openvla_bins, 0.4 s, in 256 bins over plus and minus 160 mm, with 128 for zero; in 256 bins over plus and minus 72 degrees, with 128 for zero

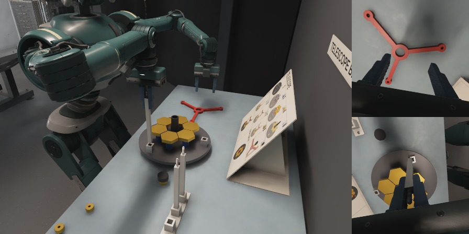R -89 -41 790, 0 88 48, -94 -16 29, 11. L 140 -131 1177, -2 87 50, 99 9 -13, 69. Base. Camera 1382, 1 -87 -50

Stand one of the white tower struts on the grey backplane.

127 126 133 128 128 128 0 128 128 128 128 128 128 160 128 128 128
